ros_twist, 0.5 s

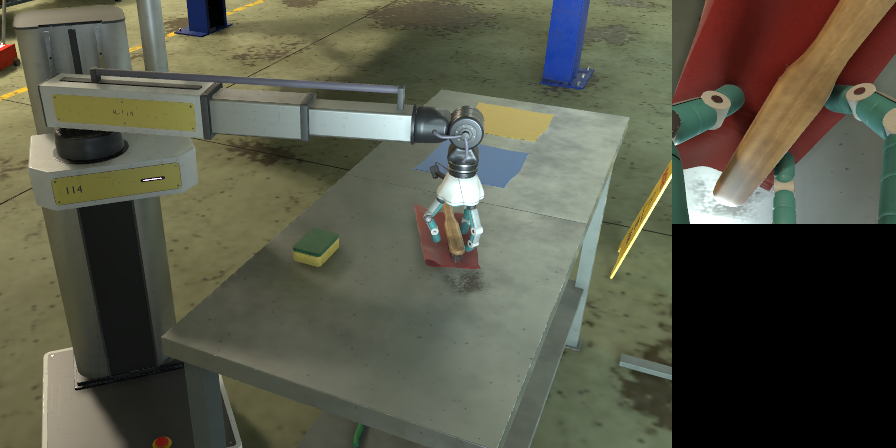R 447 705 21, -1 1 -100, 33 94 0, 65, tips 0 -41 147, 35 20 146, -35 20 146. Camera 1637 34 792, -83 28 -48, 32 95 0

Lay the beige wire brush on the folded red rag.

twist: {linear: {x: 0.000, y: 0.001, z: 0.077}, angular: {x: 0.00, y: 0.00, z: 0.00}}
gripper: {position: 0.065}
thumb: {thumb_x: 0.000, thumb_y: 0.000, thumb_z: 0.000}
index: {index_x: 0.000, index_y: 0.000, index_z: 0.000}
middle: {middle_x: 0.000, middle_y: 0.000, middle_z: 0.000}
